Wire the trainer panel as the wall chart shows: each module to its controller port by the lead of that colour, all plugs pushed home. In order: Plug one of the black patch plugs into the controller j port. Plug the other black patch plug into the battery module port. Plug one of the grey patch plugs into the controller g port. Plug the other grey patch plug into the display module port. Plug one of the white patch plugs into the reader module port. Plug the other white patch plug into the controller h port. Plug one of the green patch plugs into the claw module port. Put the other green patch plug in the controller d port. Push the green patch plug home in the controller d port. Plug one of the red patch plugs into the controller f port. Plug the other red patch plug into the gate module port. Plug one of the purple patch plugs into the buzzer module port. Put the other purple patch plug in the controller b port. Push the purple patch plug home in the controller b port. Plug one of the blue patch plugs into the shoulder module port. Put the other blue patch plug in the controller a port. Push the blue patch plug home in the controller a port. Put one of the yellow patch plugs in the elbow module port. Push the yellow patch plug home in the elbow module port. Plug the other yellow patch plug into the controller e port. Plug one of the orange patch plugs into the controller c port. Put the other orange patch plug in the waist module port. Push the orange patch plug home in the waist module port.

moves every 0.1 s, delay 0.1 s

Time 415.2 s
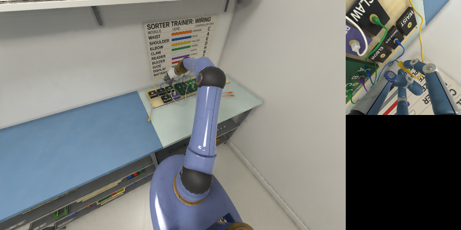C550 R489626445448571549451429550018t500528601i512502644m489502643e533560338

R507530524505503504500
R504527515
R501523509502501501500
R500518504
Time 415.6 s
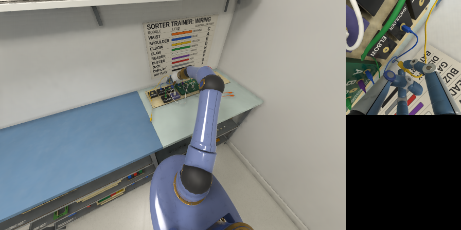C550 R494637457447564556458423548018t500528601i512502644m489502643e538572345

R499514501
R499510500
R500507500
R500504500
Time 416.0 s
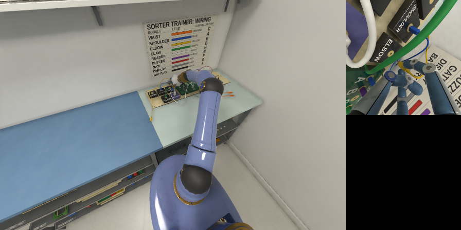C550 R494644458447563557459422547018t500528602i512502644m489502643e540575347

hold
hold
hold
hold
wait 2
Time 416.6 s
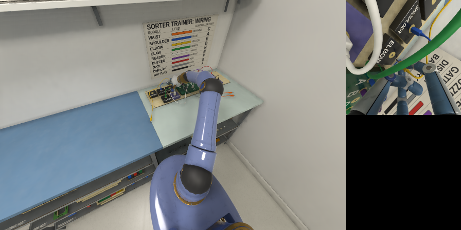C550 R494645458447563557459422547018t500528601i512502644m489502643e540576347

R500500499
hold
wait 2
Rt500500498i485497492m514496492
hold
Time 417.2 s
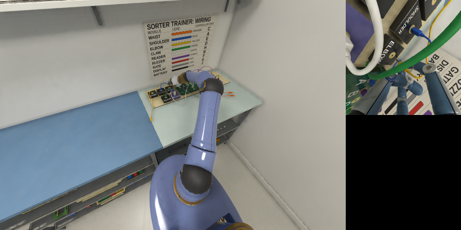C550 R494645458447563557459422547018t500528601i512502644m489502643e540576347

Rt500500499
Rt500500501m515498492
Ri486498493
Rt500500502
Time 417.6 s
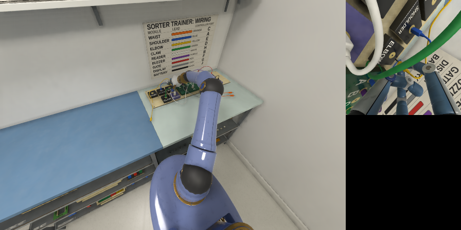C550 R494645458447563557459422547018t500528600i511501643m489500643e540576347

hold
hold
hold
R499503500501500501500
R499506500501500502500
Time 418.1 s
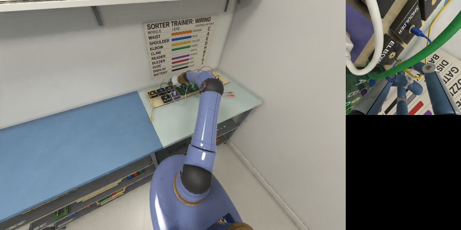C550 R494645458447563557459422547018t500528602i511501643m489500643e540576347

R499507500501500501500
R499505500
R499505500
R500504501
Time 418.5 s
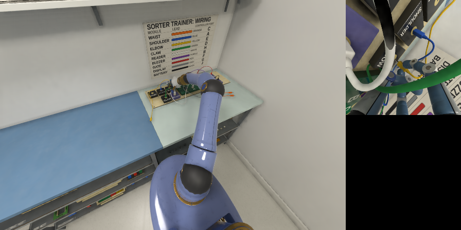C550 R493647458446561558460421546018t500528602i511501643m489500643e542578348

R500504501
R500504500
hold
hold
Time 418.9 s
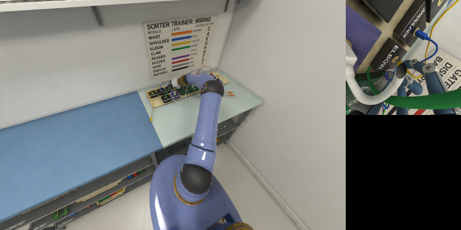C550 R493649458446561558460421546018t500528602i511501643m489500643e542579348

hold
Rt500500498i485497492m515497492
hold
Rt500500499
Rm515498492
Rt500500502
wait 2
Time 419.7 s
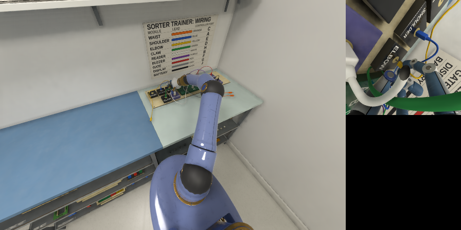C550 R493649458446561558460421546018t500528601i511501643m489500643e542579348

hold
hold
R500500500497500497500
R499500501493500494500
R498500501492500493500
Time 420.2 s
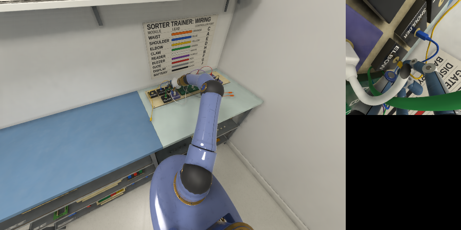C550 R493649458447563557459422547018t500528602i511501643m489500643e540578349

R499500500492500493500
R500500500495500495500
hold
hold
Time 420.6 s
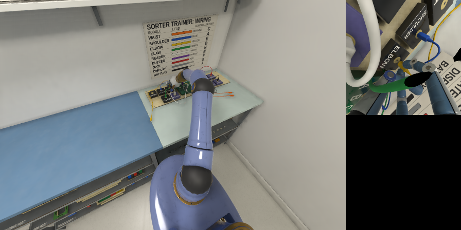C550 R493649458453573550452431555018t500528602i511501643m489500643e532578350

hold
hold
hold
hold
R500502499
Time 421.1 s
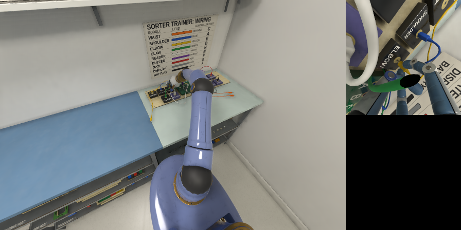C550 R493649458453573550452431555018t500528602i511501643m489500643e531578350

R500505499
R501507499499500500500
R501507500
R501508499
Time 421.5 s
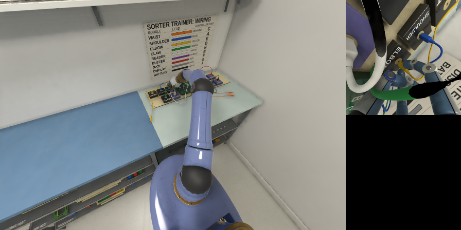C550 R493650458453573550452432555018t500528602i511501643m489501643e531578350

R500509499
R500510500
R499508500
hold
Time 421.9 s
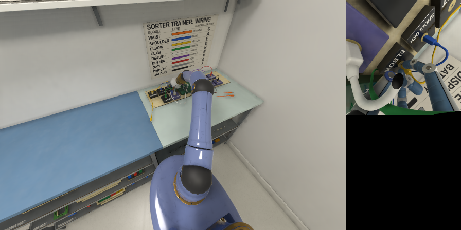C550 R493653457453573550452432555017t500528602i511500643m490501642e532579351

hold
hold
Rt500500498i506504499m494504499
hold
Rt500500499m494504499
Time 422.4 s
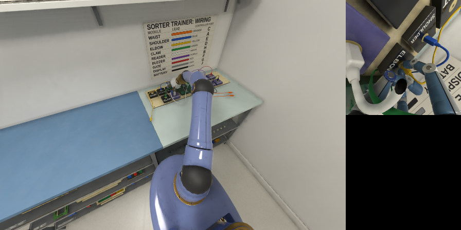C550 R493653457453573550452432555019t500528602i512501643m489502642e532579351

Rt500500501i506503499m494503499
R500499500t500500502i504504503m496504503
Ri500504503m500503503
Rt500499498i497503502m504501502
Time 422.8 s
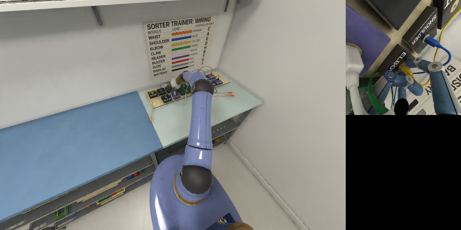C550 R493654457453573549452432555029t500528602i519505642m482506641e532580351

Ri497502502m504501502
Ri499501502m502501502
Rt500500499m500501503
Rm499501502
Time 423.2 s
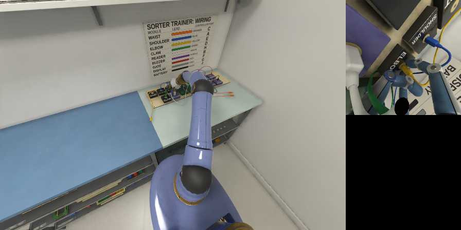C550 R493654457453573550452432555028t500527599i517509646m484509645e532580351

Rt500500501
R500499500
R501493501t500500502
R501487501t500501502
R500484501t500501502
R500486500
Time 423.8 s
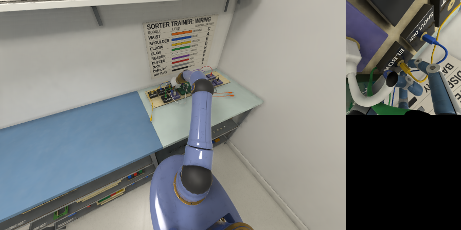C550 R493651458453573550452432555028t500528601i517509646m483509647e532579350

R500491500
hold
hold
hold
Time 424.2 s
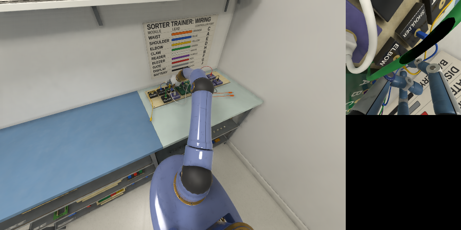C550 R493647458453573550452432555029t500529602i517509646m483509647e531577350

Ri493497501m506497501
Ri487493493m513493493
Ri487493493m513492493
Ri487493492m513492492
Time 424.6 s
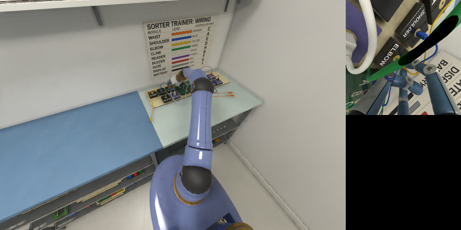C550 R493648458453573550452432555018t500529602i510505644m491505644e531577350

Ri487494491m513493491
hold
Rt500499499m513495492
Rt500499497
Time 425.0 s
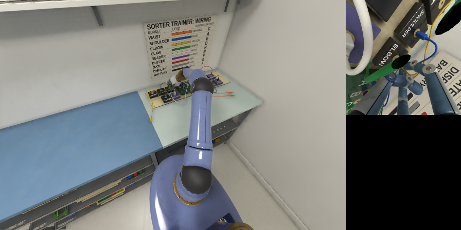C550 R493647458453573550452432555014t500528601i508503642m492502642e531577350

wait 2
R499500501
R497500502
R498502502
R500504501
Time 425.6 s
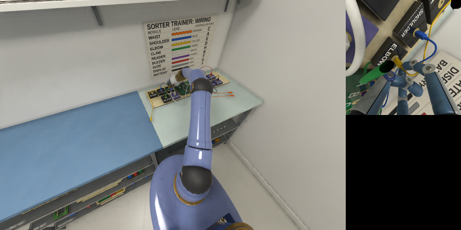C550 R492647458453573550452432555013t500528599i509501642m493501642e530578350

hold
hold
hold
R500507500
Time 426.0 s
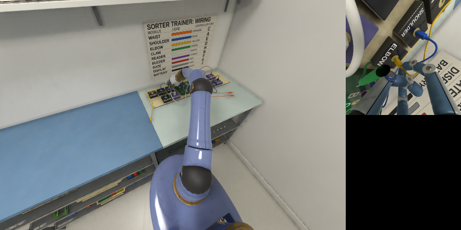C550 R492648459453573550452432555013t500528600i508501641m493501642e530578350

R500510500
R500511499
R500511499
R500511500t500500501
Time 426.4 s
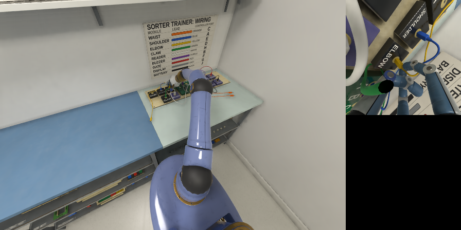C550 R492649459453573550452431555014t500528599i508503641m493503642e530579351

Rm512494493
Rt500501502
hold
R499508501t500500499
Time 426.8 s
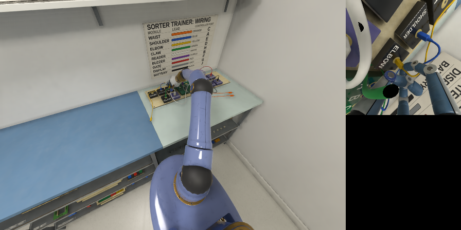C550 R492649459453573550452431555015t500528601i508504641m493504642e531579351

R499503501t500499498
R499497502
R499497502
hold
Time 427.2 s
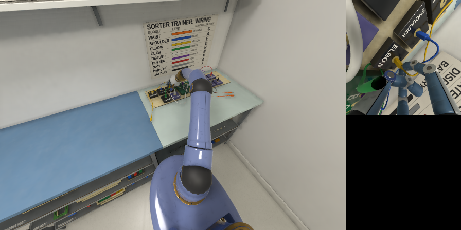C550 R492648459453573549452432555013t500527599i508501641m493501642e530579350

Ri488499494m512498494
Rt500501501
Ri505503500m495503500
Rt500501502i506503499m494503499
Ri506504499m494503499
Rt500499499i507504501m493504501
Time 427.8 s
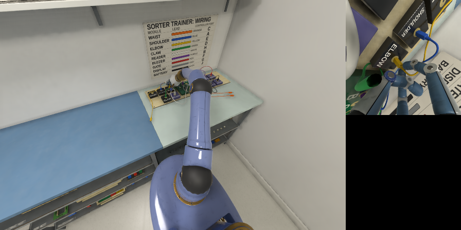C550 R492648459453573550452432555019t500528601i512503640m489503641e530579351

Rt500499498i505505505m495505504
Ri499502503m499504504
Ri496501502
Ri497501502m501501502
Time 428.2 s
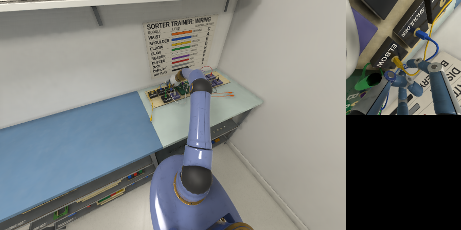C550 R492648459453573550452432555027t500527600i517507643m484507644e530579351

Rt500500501
Ri501501502
Rt500501502i501501502
hold
Rt500501502
R501498499t500500501
R506489492
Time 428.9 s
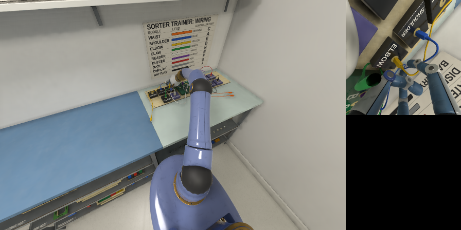C550 R492648459453573550452432555027t500528602i515509647m485508646e530579351

R511479484
R512471472499501499500
R507470463497502497500
R499473461493505494500
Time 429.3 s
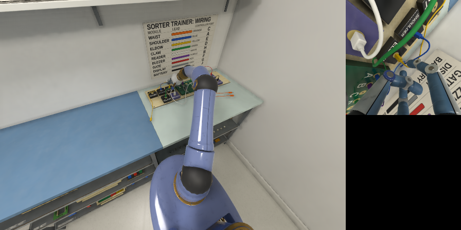C550 R496641453454573550452432556026t500528602i515509647m485508646e533569345

R493480464489508492500
R488487470486510490500
R487490474485510490500
R487492476485511490500
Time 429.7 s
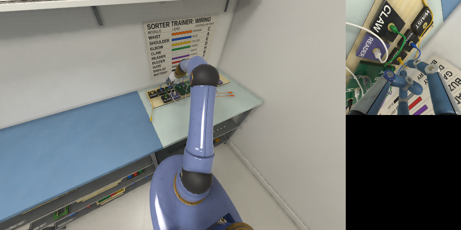C550 R494632438467583544453445569026t500528602i515509647m485508646e524554333

R487494477485511491500
R486495478485511491500
R486496479484510492500
R485498480484510492500
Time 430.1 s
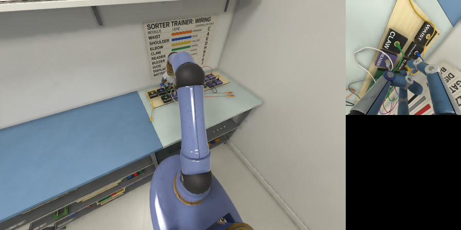C550 R489630427483594529459466585026t500528602i515509647m485508646e512552331

R484500480484511493500
R483501479484511494500
R484501478483510494500
R485501479483510495500
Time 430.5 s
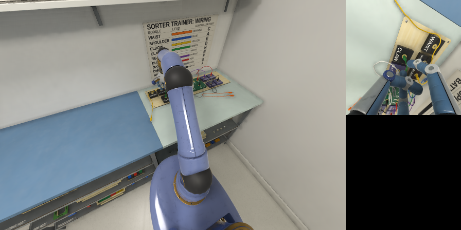C550 R483630418495599509471490595026t500528602i515509647m485508646e504557333

R484502479483511496500
R483503478483510497500
R483505478483510497500
R484506479483510498500
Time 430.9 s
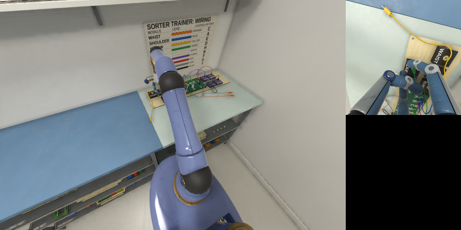C550 R477630409501599486485514598026t500528602i515509647m485508646e498565339

R485507479483511499500
R487509479482511500500
R487511479482510500500
R487514480483510501500
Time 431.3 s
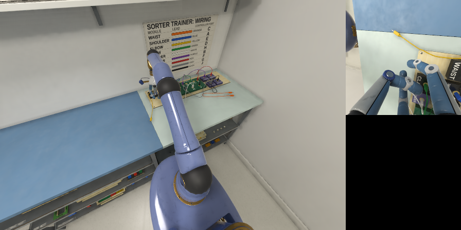C550 R471633399499593463500537593026t500528602i515509647m485508646e496575345

R487517480483510502500
R487522480483510503500
R489527480485510503500
R492528484490507502500
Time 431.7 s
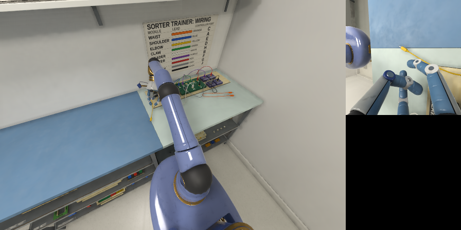C550 R465640390491581442512559580026t500528602i515509647m485508646e496583349

R496524490495503501500
R498514496
hold
hold
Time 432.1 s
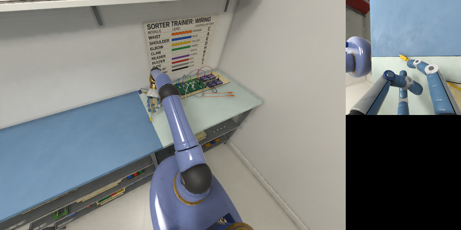C550 R463650385485575435516567573026t500528602i515509647m485508646e496585350

R500500500
hold
hold
R499505493501501500500
R497511486
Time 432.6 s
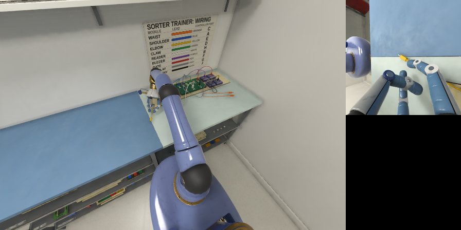C550 R462650385485575435516566573026t500528602i515509647m485508646e496585350

R497513483502501499500
R497513484
R498513488
R498512493
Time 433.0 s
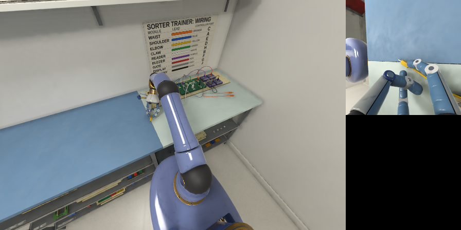C550 R461656378485576437517565574026t500528602i515509647m485508646e495578346

R499510497
R500507499
R500504499
Ri500503501m500502502
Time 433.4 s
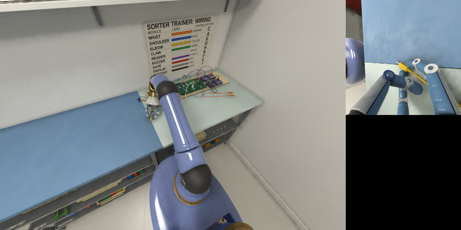C550 R461660377485576437517565574024t500528602i515506646m485507645e494578346

Ri501506502m500505503
Ri501509502m500506503
Ri502511502m498509503
R500503500i485496493m515495492
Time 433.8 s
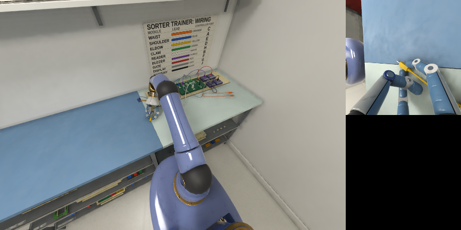C550 R461659377485576437517565574024t500528602i514507646m487506646e494578346

Ri485495492m514494492
Ri487495493m513495493
Ri489499496m512498495
Ri490500496m512500495
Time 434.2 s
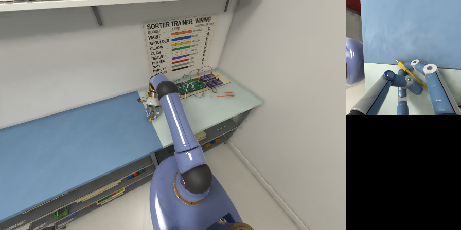C550 R461660377485576437517565574019t500528602i511504644m488503645e494578346

hold
hold
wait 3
Rt500499498i487494492m514495492
hold
